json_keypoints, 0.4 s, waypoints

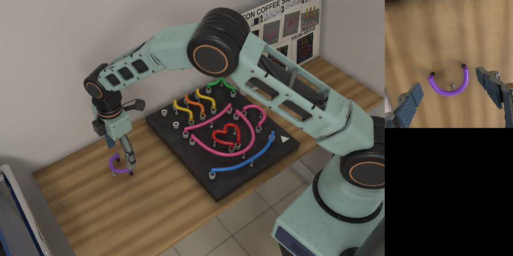R 577 243 837, 0 -1 -100, -100 3 0, 94. Base. Camera -51 547 1695, 48 -46 -75, -69 -72 0
{"arm": {"points": [576.8, 243.7, 956.7, 634.2, 240.9, 837.0, 520.5, 244.5, 836.4]}, "base": [0.0, 0.0, 0.000]}

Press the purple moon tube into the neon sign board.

{"arm": {"points": [577.4, 241.5, 951.9, 634.6, 239.4, 832.0, 520.9, 242.9, 831.7]}, "base": [0.1, 0.0, 0.000]}
